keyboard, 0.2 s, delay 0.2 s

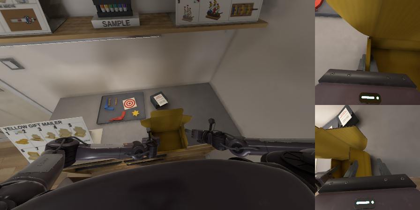R 218 659 261, -36 76 54, 92 38 8, 57. L -47 751 249, -6 82 57, 100 1 10, 9. Base. Head -9 54. Camera 1589, 0 81 58, 100 0 0

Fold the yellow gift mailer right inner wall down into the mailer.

R> a2 w2 L> x3
